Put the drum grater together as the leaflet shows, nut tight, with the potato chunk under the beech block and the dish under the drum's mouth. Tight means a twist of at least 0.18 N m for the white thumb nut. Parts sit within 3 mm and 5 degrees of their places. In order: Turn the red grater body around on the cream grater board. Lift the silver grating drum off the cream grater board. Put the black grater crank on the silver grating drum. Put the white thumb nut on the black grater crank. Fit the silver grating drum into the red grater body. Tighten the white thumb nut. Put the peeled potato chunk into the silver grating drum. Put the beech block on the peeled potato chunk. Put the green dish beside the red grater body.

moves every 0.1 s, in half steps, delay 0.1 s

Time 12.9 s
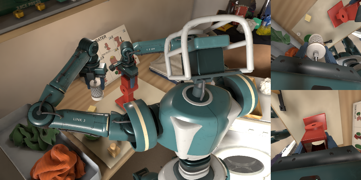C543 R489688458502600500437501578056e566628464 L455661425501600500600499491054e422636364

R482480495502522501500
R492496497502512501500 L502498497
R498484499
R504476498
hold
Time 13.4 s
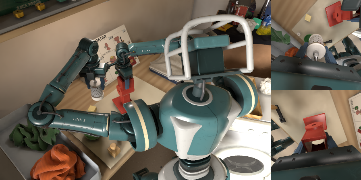C543 R484687458502600500451501587056e561628460 L455661426501600500600499491054e422636364

hold
hold
hold
R504484498 L504498498
hold
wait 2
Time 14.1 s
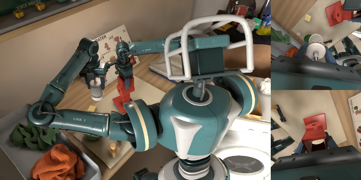C543 R485687458502600500450501587056e561628460 L455661425501600500600499491054e422636364

hold
R501488496
R502492497
R501500498
R500502500
R501500498500500500500
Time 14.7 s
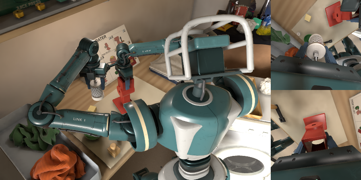C543 R485689458502600500450501587056e561629461 L455661425501600500600499491054e422636364

R502494497
hold
hold
hold
R501484498500500500500
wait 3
R501498498500500500515
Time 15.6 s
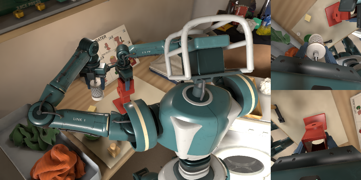C543 R485691458502600500451501587056e561630461 L455662425501600500600499491054e422636364

R501498498500500500509
hold
hold
R501500498500500500517 L503502502499496497500
R502486497 L515506503503488492500
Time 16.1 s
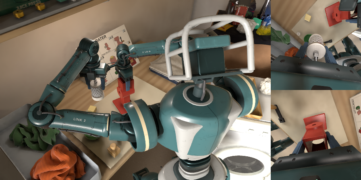C543 R485690458501600500451501587065e561630461 L455661425501600500600499491054e422636364

R504462501 L529514507505476482500
R507428500498498503500 L544520510508458469500
R516412501492498512500 L555524515510444459500
R534422496484500528500 L563526518509438453500
R549448492474500543500 L566528520504438450500
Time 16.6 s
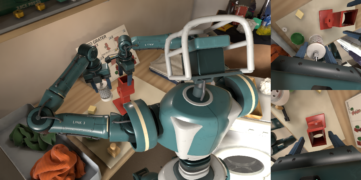C543 R487676457497600497450501587082e566624462 L464666427522597509595476521054e421640360

R564480490465500556500 L567528523498440448500
R574506486460500564500 L564526523494442443500
R582526485458500568500 L564526523491446441500
R583536483458500568500 L563524520488450442500
R576540486461500563500e657630469 L557522516485456442500
